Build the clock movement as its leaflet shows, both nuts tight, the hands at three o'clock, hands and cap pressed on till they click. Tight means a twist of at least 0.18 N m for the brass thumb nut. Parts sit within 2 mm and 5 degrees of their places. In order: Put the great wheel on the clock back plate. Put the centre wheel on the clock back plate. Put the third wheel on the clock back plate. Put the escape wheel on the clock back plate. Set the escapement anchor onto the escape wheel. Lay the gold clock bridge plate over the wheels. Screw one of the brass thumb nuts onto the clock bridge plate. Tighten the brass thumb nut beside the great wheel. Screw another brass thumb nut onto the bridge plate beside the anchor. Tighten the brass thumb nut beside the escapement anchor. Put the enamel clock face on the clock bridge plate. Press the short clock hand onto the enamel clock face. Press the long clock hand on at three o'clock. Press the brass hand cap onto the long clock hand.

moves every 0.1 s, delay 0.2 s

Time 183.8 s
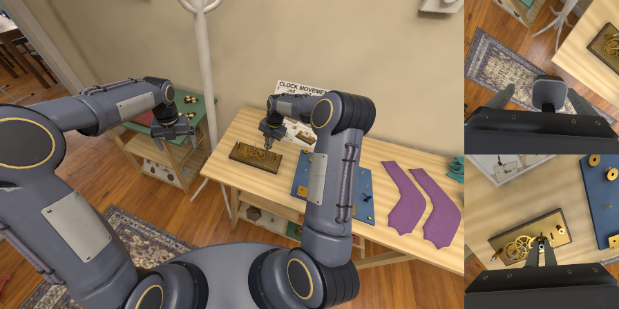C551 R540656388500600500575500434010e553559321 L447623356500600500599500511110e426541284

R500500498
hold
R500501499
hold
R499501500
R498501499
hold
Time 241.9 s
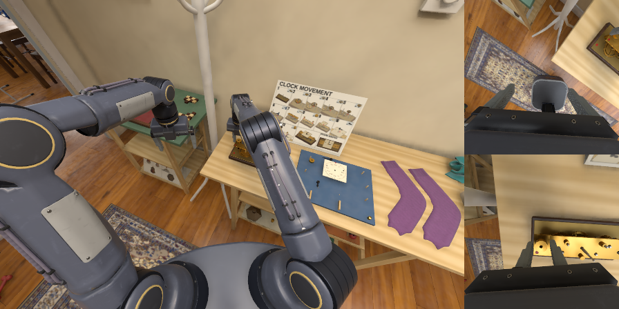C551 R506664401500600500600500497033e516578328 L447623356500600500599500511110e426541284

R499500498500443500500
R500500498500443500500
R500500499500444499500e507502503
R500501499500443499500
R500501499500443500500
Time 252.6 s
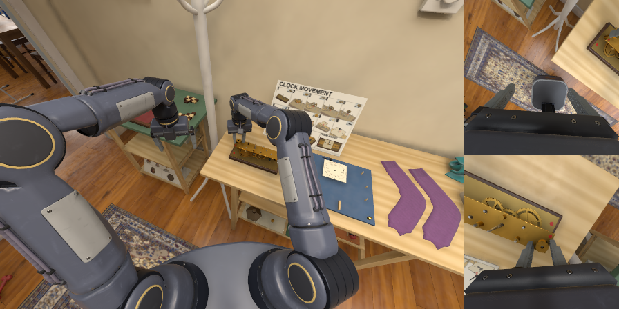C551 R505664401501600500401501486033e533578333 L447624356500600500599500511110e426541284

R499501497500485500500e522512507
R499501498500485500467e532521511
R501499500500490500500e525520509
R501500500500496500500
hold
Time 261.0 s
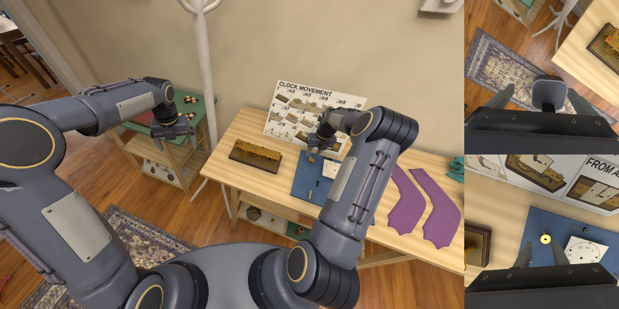C551 R597670383500600499600500502040e579568319 L447623356500600500599500511110e425541284

R499503499500499500500
hold
hold
hold
hold
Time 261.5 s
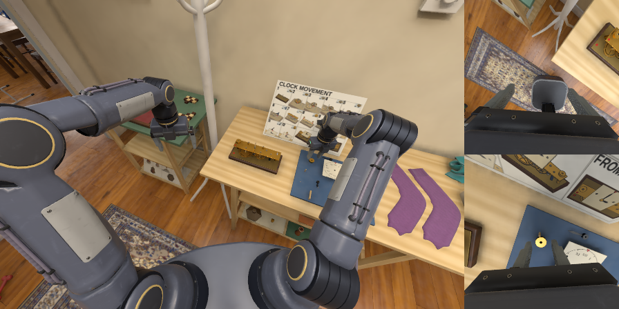C551 R598673383500600500600500507040e581570320 L447624356500600500599500511110e425541284

hold
R498499499
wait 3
R498504498
R497508498
R498513498
R499515498
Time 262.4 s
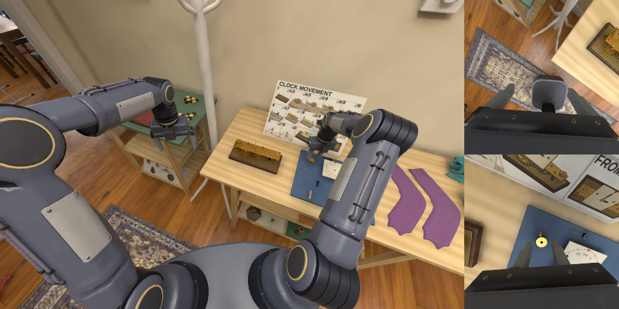C551 R597674382500600500600500507040e581571320 L447624356500600500599500511110e425541284

R500513498
R499508498
hold
R499501499
hold
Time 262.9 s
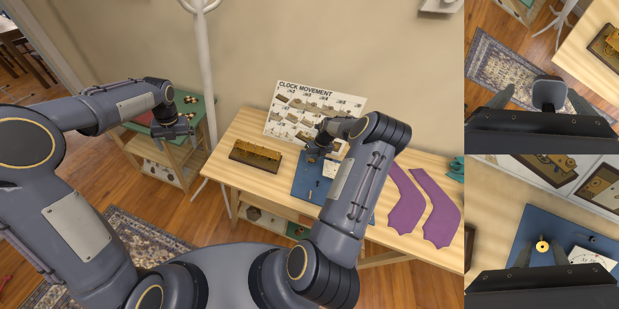C551 R597679382500600500600500507040e582573321 L447624356500600500599500511110e425541284

hold
R499500499500500499460
hold
hold
hold
hold
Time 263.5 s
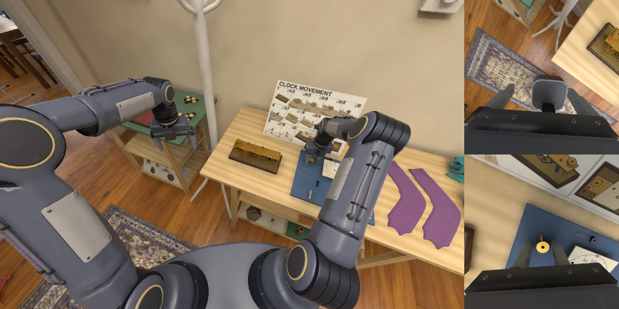C551 R597679382501600500600499507034e581573321 L447624356500600500599500511110e425541284

hold
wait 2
R499492499
R499482498
R497467498500497500500
R495455498500493500500
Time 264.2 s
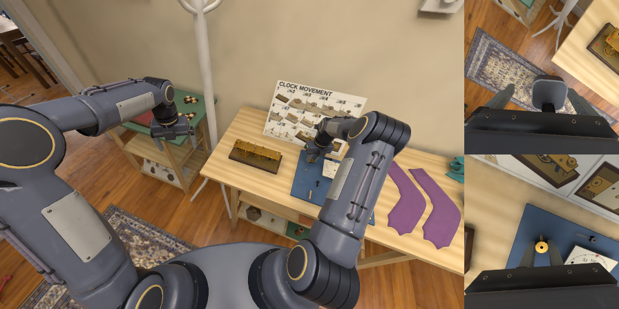C551 R597678382501600500600500507025e581573321 L447624356500600500599500511110e425541284

R489447499500483500500
R483448499500472500500
R479459499500462500500
R477473499499458500500
R476487499499456500500
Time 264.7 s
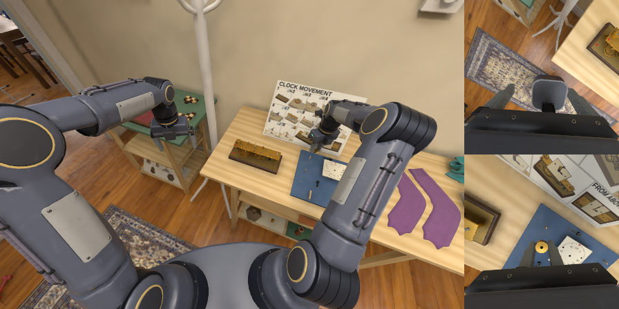C551 R592653382501600501593499537025e579559312 L447624356500600500599500511110e425541284

R475495499500455500500
R476500498500456500500
R476501498500456500500
R475501498500455500500
R475501499500455501500
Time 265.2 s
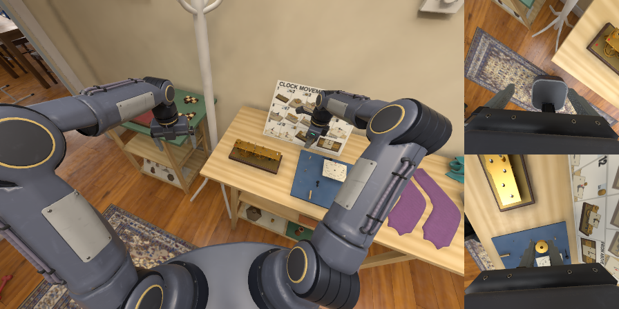C551 R580648382501600500538500593025e579557310 L447624356500600500599500511110e426541284

R475501499500456501500
R475501499500455500500
R474500498500454500500
R475500498500456500500
R476500498500456500500
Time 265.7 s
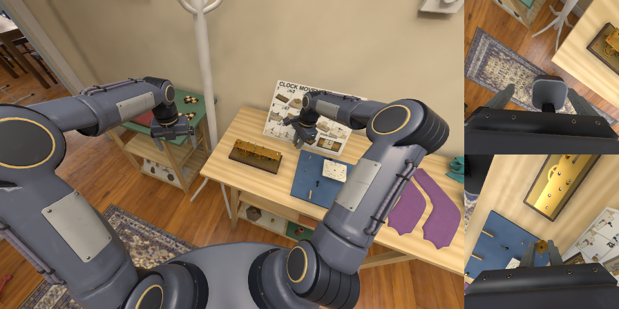C551 R567649382500600500457500590025e579558311 L447624356500600500599500511110e426541284

R476501498500456500500e502508505
R477506499500458500500e503510507
R480512500500461500500
R485520500500471500500
R490525500501482500500
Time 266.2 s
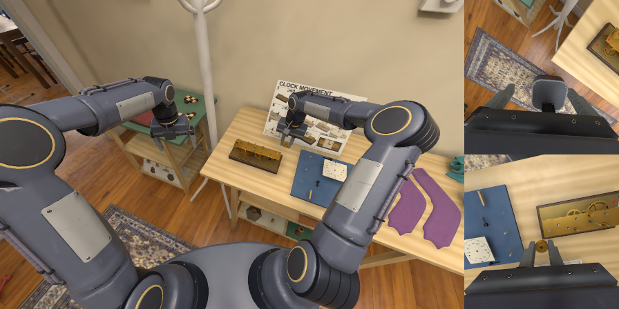C551 R556649381500600500409500540025e580561313 L447623356500600500599500511110e426541284

R495521499501491500500
R497514498
R499507498500500500500
R499503499
hold
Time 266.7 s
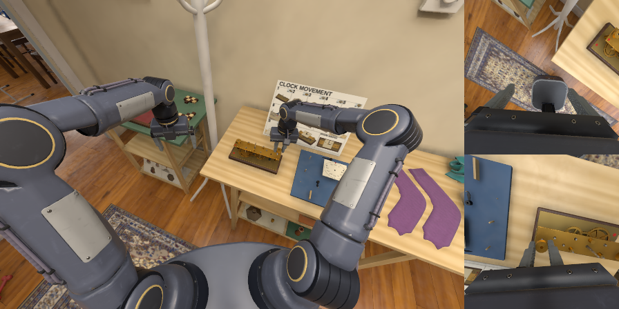C551 R552660381500600500400500510025e580566317 L447623356500600500599500511110e426541284

hold
hold
R499501499
R499502499
R499503499
R499504498
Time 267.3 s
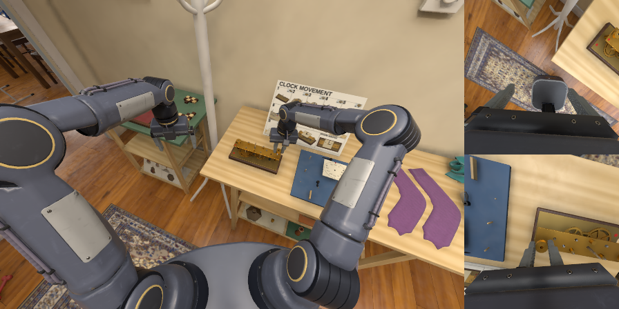C551 R552660382500600500401500510025e580566317 L447623356500600500599500511110e426541284

R499505498
R499504499
R499505499
R500505499
R500506499
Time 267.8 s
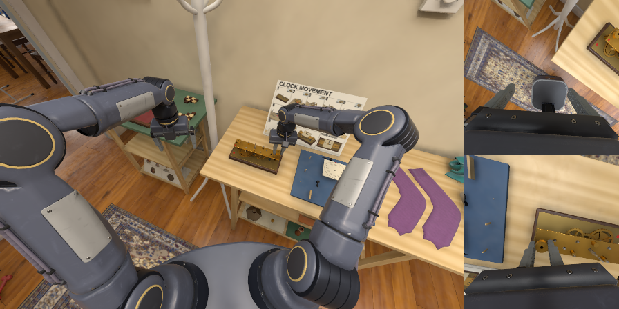C551 R551662381500600500401500510025e580567318 L447623356500600500599500511110e426541284

hold
R499500499
hold
hold
hold
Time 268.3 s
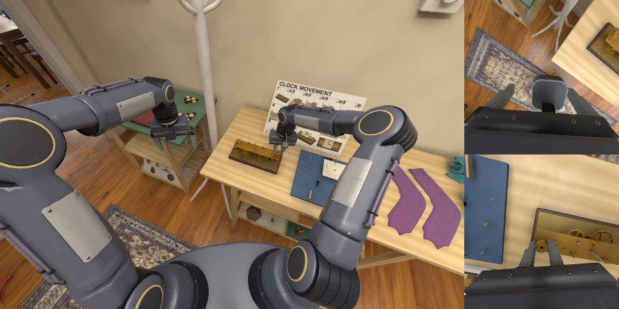C551 R551663381500600500401500510025e580567318 L447623356500600500599500511110e426541284

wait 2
R499501499500522500500
R499501499500544500500
R499501500500555500500
R499501499500555500500
R499501499500555500500
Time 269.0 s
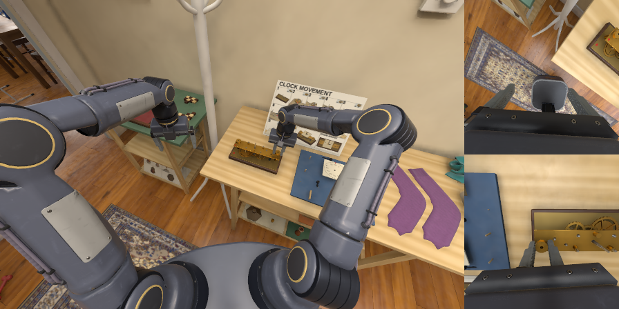C551 R551663382500600500408500539025e578566318 L447623356500600500599500511110e426541284

R499501499500555500500
R499501499500555499500
R500501499500555499500
R500501499500555500500
R500501499500555500500
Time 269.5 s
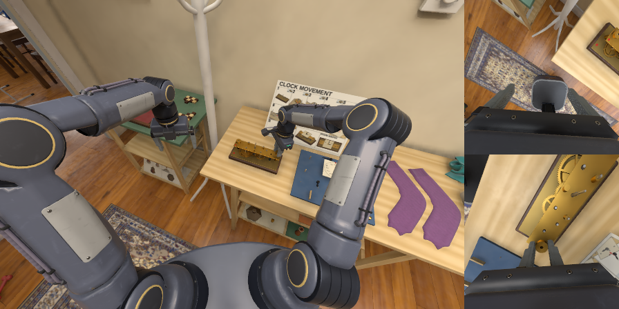C551 R551663382500600500493500600025e570562319 L447623356500600500599500511110e426541284

R500501499500556500500
R500501498500556499500
R500501498500555499500
R500501498500555500500
R500501498500555500500
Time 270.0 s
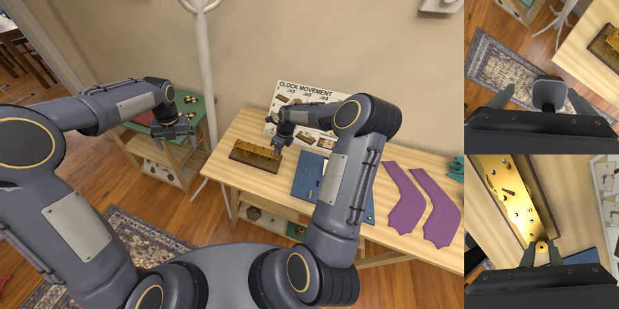C551 R552663382500600500581500559025e563559319 L447623356500600500599500511110e426541284

R499501498500556500500
R499500498499554500500
R499500497499555500500
R499500497500554500500
R499500498500555500500
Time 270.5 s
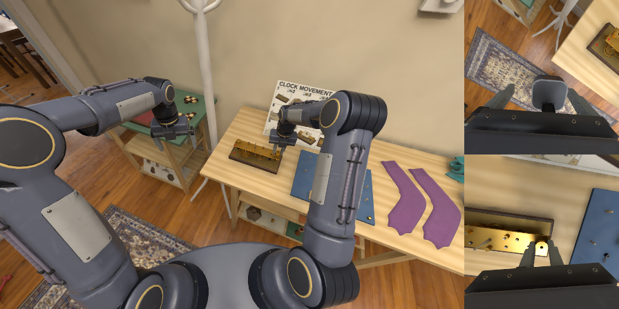C551 R552663382500600500593500464025e554557319 L447623356500600500599500511110e426541284

R499501497500554500500
R499501497500556500500
R499501497500556500500
R499501498500555500500
R498501498500555500500
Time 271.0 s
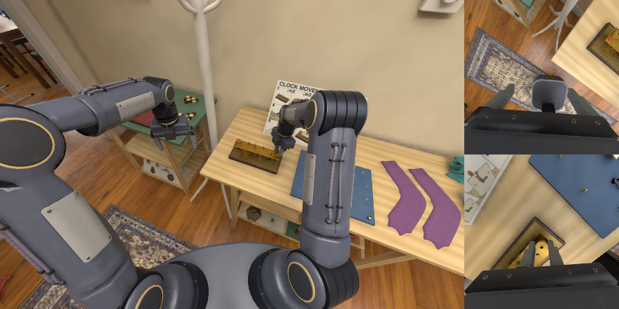C551 R552663382500600500521500402025e545557319 L447623356500600500599500511110e426541284

R498501498500555500500
R498501498500554500500
R498501499500554500500
R498501499500555500500
R498501499500554500500
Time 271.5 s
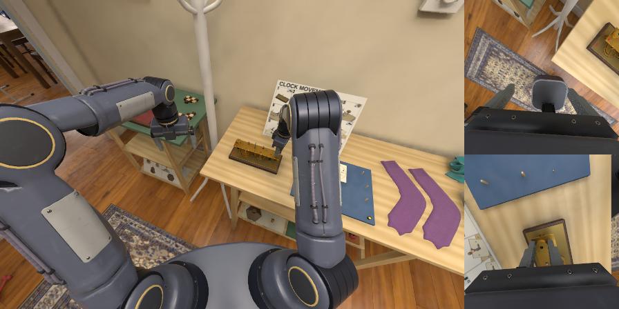C551 R552663381500600500429500430025e535558320 L447623356500600500599500511110e426541284

R498501499500556500500
R498501499500550500515
R499501499500532500508e483509503
R499501499500514500500
hold
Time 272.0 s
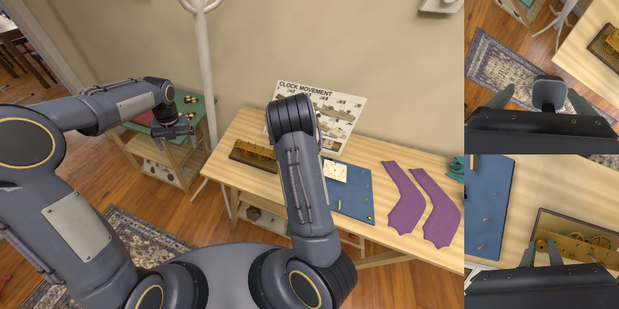C551 R551663381500600500401500516025e525562321 L447623356500600500599500511110e426541284

hold
hold
R500500499
hold
hold
hold
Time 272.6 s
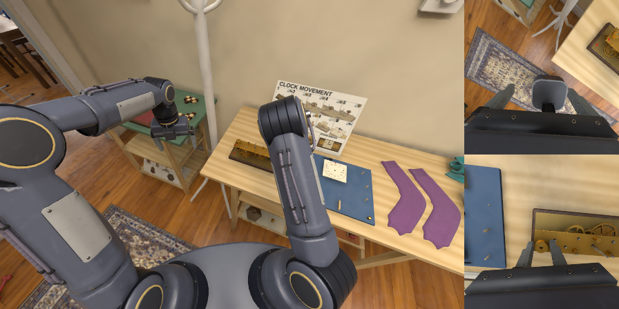C551 R551664382500600500402500522033e524563321 L447624356500600500599500511110e426541284

R500500499500477500500
R500500499500454500500
R500501499500443500500
R499501499500444500500
R499501499500442500500
R499500499500442500500
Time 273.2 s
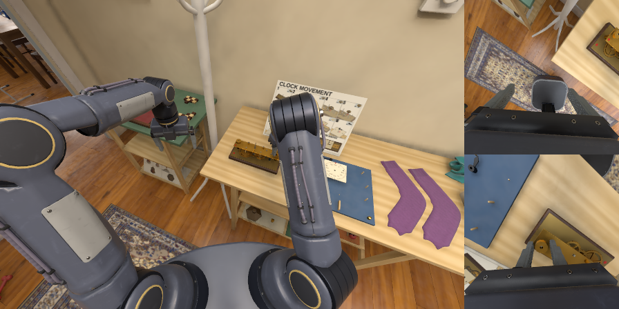C551 R552664381500600499413500452033e531560321 L447623356500600500599500511110e426541284

R499500499500443500500
R499500499500443500500
R500500500500444500500
R499500499500443500500
R499500499500444501500
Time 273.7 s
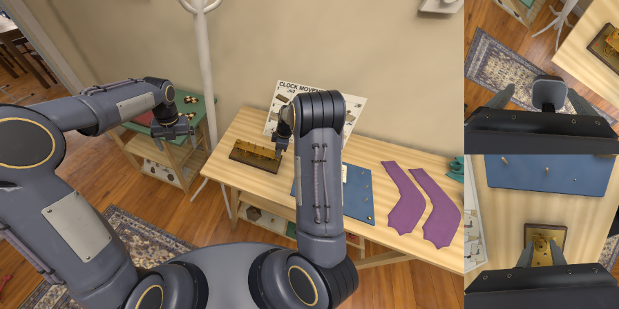C551 R551664381501600500498500400033e542557320 L447623356500600500599500511110e426541284

R499500499500443501500
R500500499500443500500
R499501499500442500500
R499501498500444500500
R500500499500443500500
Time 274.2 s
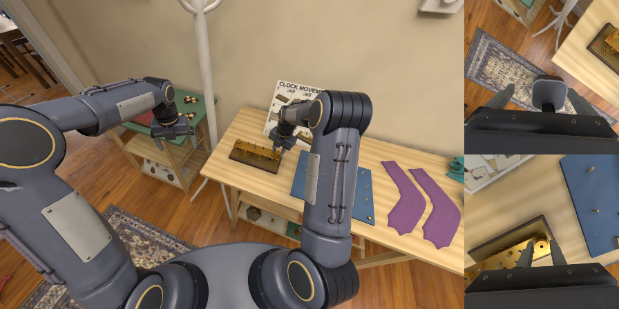C551 R551664382500600500584500446033e552557319 L447623356500600500599500511110e426541284

R500500499500443500500
R499500499500444500500
R499500499500444500500
R499500499500444500500
R499500499500443500500
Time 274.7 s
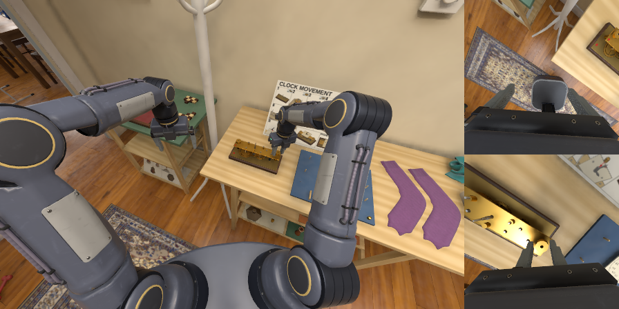C551 R552664382500600500589500545033e561559319 L447623356500600500599500511110e426541284

R499500499500443500500
R500500499501443500500
R500500499501444500500
R500500499500444500500
R499501499500444500500
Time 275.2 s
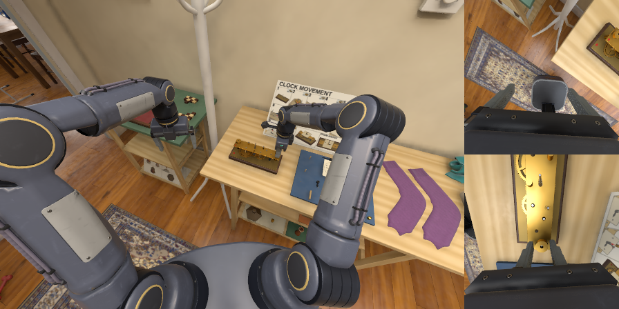C551 R552664382500600500507500600033e569561319 L447623356500600500599500511110e426541284

R499501499500444500500
R499500499500443500500
R499500499500442500500
R499501499500444500500
R499501499500445500500
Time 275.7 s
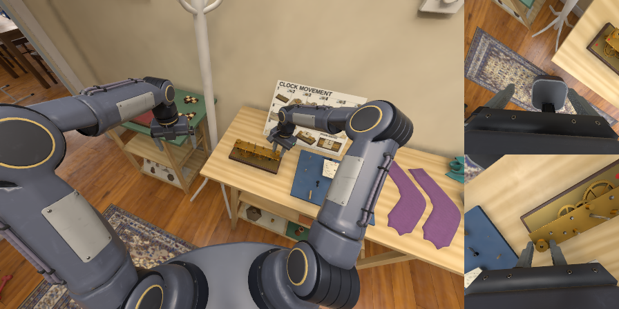C551 R552663382500600500418500557033e576565319 L447623356500600500599500511110e426541284

R499501499500448500467
R499500499500465500500
R499500499501486500500
hold
hold
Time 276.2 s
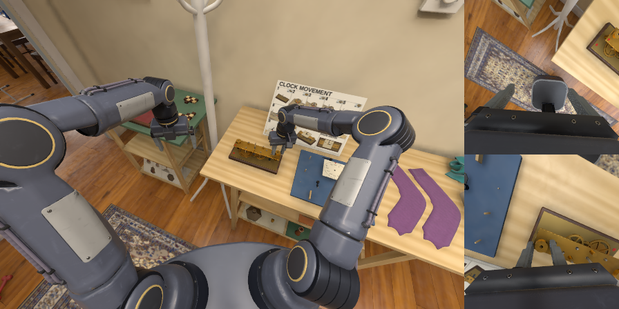C551 R551664382500600500401500490026e580568319 L447623356500600500599500511110e426541284

hold
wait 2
R499500499500523500500
R499500499500546500500
R499500499500557500500
R499500498500556500500
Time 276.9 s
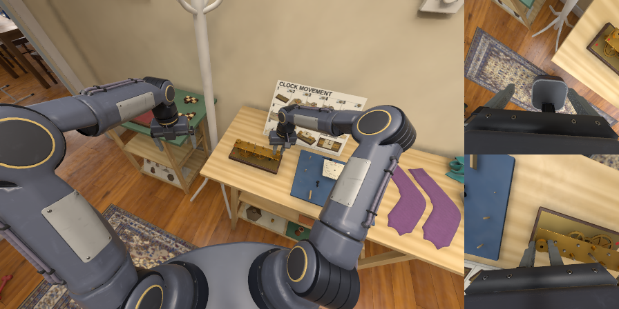C551 R551664382500600500402500522025e578567319 L447623356500600500599500511110e426541284

R499500498500557500500
R499500498500558500500
R499500498500557500500
R499500498500557500500
R499500499500556500500
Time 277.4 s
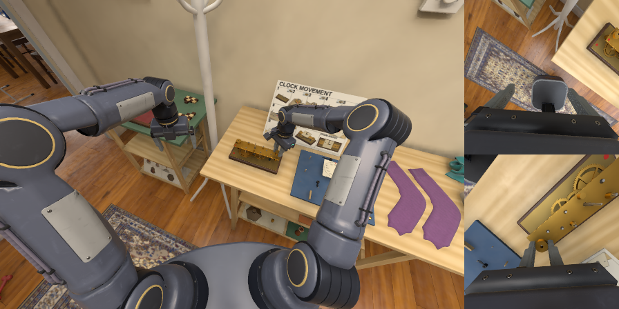C551 R552664382500600500459500591025e573563319 L447624356500600500599500511110e426541284

R499500499500558500500
R499500499500557500500
R499500499500557500500
R499500499500557500500
R499500499500558500500
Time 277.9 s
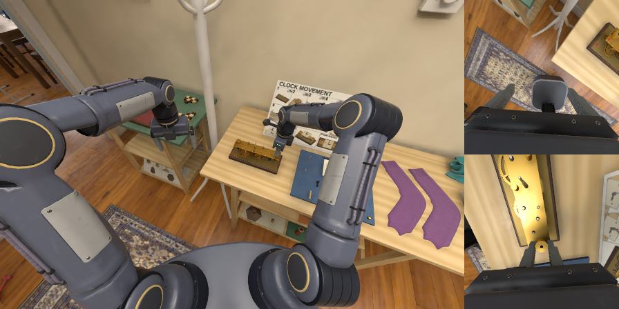C551 R552664382500600500564500577024e564560319 L447623356500600500599500511110e426541284

R499500499500557500500
R499500499500557500500
R499500499500557500500
R499500499500556500500
R499500499500556500500
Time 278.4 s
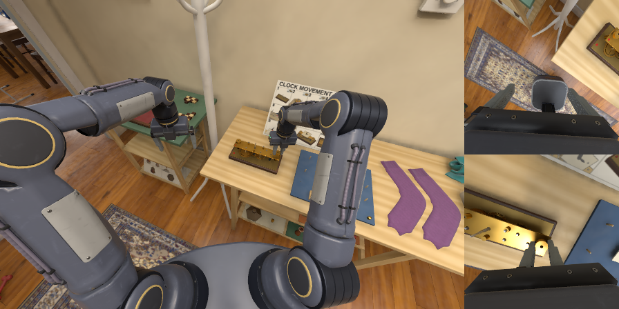C551 R552664382500600500599500483024e555558319 L447623356500600500599500511110e426541284

R499500499500557500500
R499500499500557499500
R499500499500556499500
R499500499500556500500
R499500499500557500500
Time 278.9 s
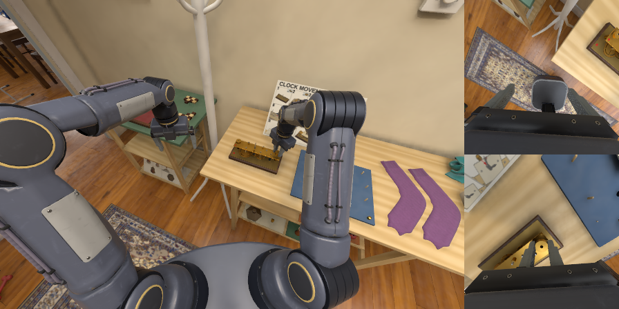C551 R551664382500600500537500407025e546557320 L447623356500600500599500511110e426541284

R500500499500557500500
R500500499500557500500
R499500499500557499500
R499499498500557499500
R499499498500557500500
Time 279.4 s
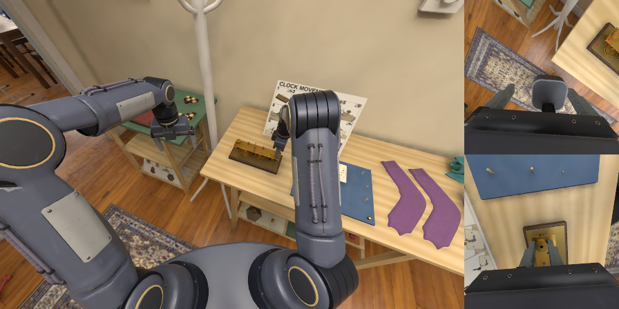C551 R552664382500600500448500415024e538558320 L447623356500600500599500511110e426541284

R499500498500556500500
R500500498500556499500
R499500498500553499515
R499500498500533499509
R499500498500513500500
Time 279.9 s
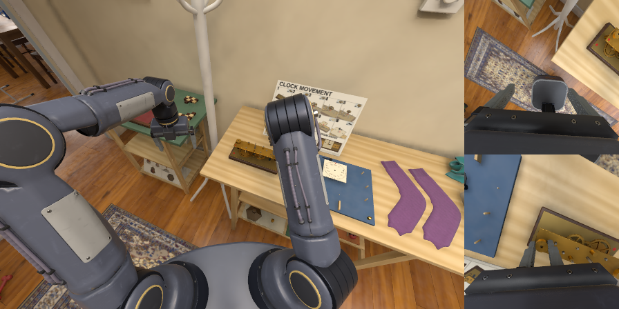C551 R552664382500600500400500501024e527561321 L447623356500600500599500511110e426541284

hold
hold
hold
R500501499
hold
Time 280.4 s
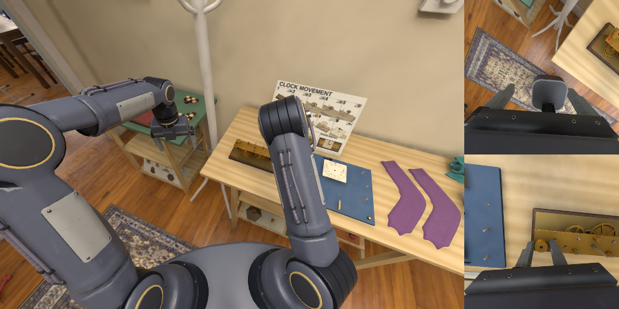C551 R551664382500600500402500521033e524563321 L447624356500600500599500511110e426541284

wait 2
R500500499500478500500
R500500499500455500500
R499500499500444500500
R499500499500442500500
R499500499500444500500
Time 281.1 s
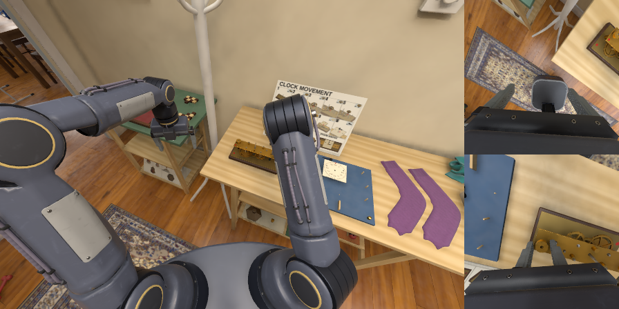C551 R552664382500600500400500491033e528561321 L447624356500600500599500511110e426541284

R499500499500443500500
R499500499500443500500
R500501499500443500500
R500500500500444500500
R499500499500444500500
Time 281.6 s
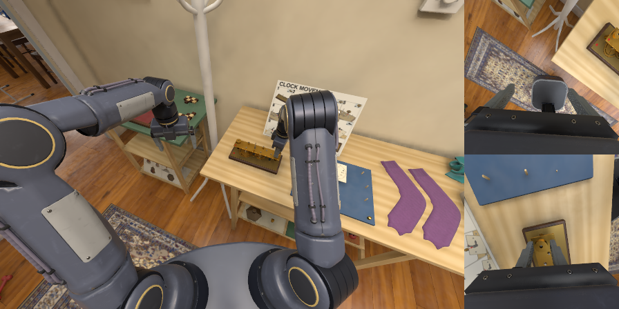C551 R551664382500600500468500405033e540558320 L447624356500600500599500511110e426541284

R499500499500443501500
R499501499500443500500
R500500499500444500500
R499500498500443500500
R500500499500443500500
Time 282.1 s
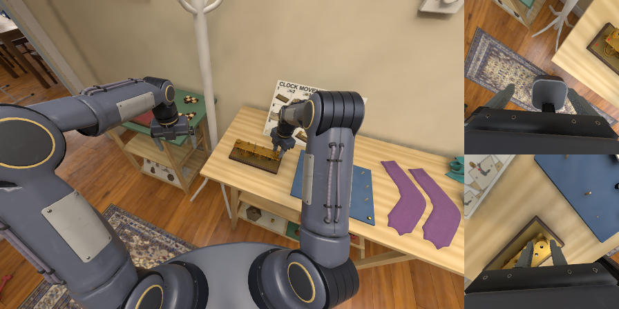C551 R552664382500600500556500417033e548557320 L447623356500600500599500511110e426541284

R500500499500444500500
R500500499500444500500
R499500499500443500500
R499500499500444500500
R499500499500444500500
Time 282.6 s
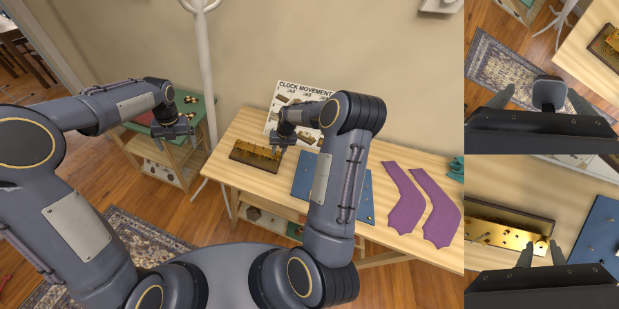C551 R552664382500600500599500516033e560558319 L447623356500600500599500511110e426541284

R499500499500443500500
R499500499500442500500
R499501499500444500500
R498501499500443500500
R498500499500444500500
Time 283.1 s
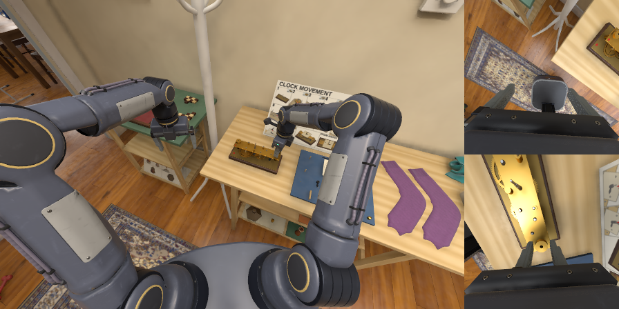C551 R552664382500600500537500593033e568561319 L447623356500600500599500511110e426541284

R499500499500442500500
R500501499500443500500
R499501498500443500500
R499500498501442500500
R499500498500443500500
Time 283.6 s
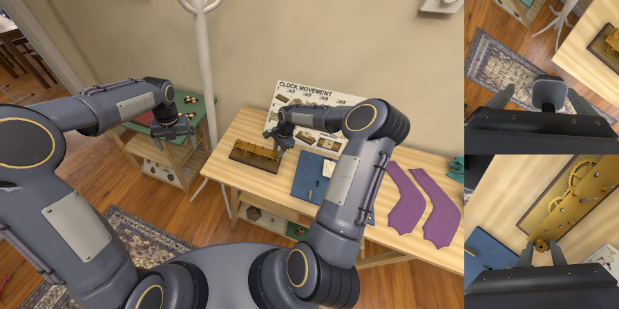C551 R551664382500600499440501580033e575565319 L447623356500600500599500511110e426541284

R499500499500444500500
R499500500500448500467
R500500499500466500500
R500501499500487500500
hold
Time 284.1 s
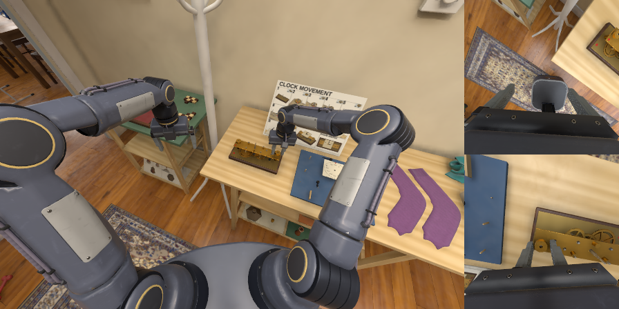C551 R551664382500600500400500501033e579568319 L447623356500600500599500511110e426541284

hold
R499500499
hold
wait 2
R499500499500523500500
R499500499500546500500
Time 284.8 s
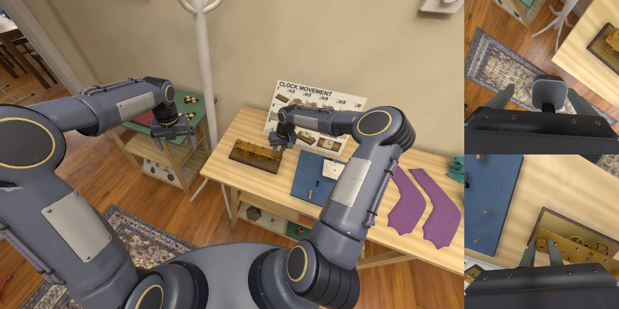C551 R551664382500600500401500490025e580568319 L447623356500600500599500511110e426541284

R499500499501556500500
R499500499501557500500
R499500499500557500500
R499500499500557500500
R499500499500557500500
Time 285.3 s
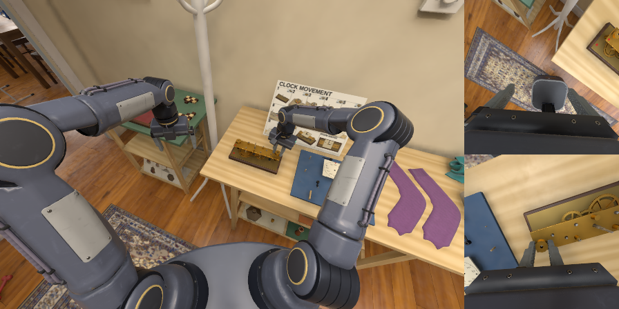C551 R552664382500600500425500566025e576565319 L447624356500600500599500511110e426541284

R499500499500558500500
R499500499500558500500
R499500499500557499500
R499500499500558499500
R499500499500557500500
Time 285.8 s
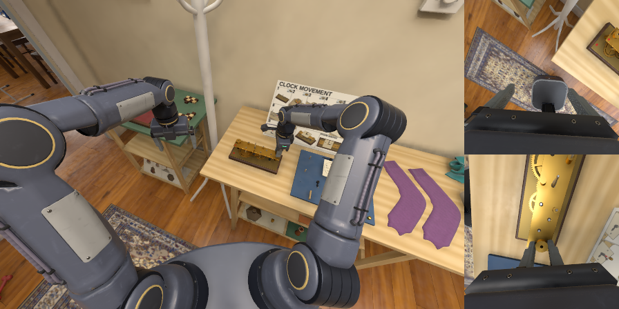C551 R552664382500600500529500596025e567561319 L447623356500600500599500511110e426541284

R499500499500557500500
R499500499500557500500
R499500499500557500500
R499500499500557500500
R499500499500557500500
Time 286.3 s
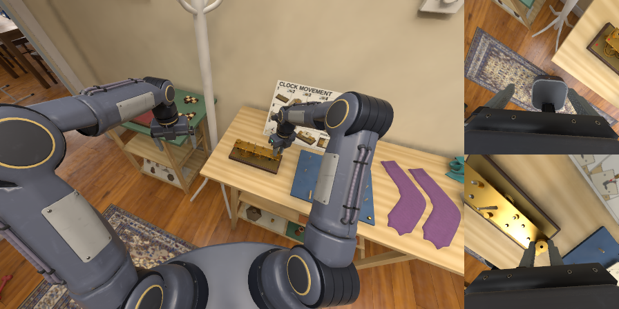C551 R552664382500600500594500534025e561559319 L447623356500600500599500511110e426541284

R499500499500557499500
R499500499500556499500
R499500499500558500500
R499500499500556500500
R499500499500557499500
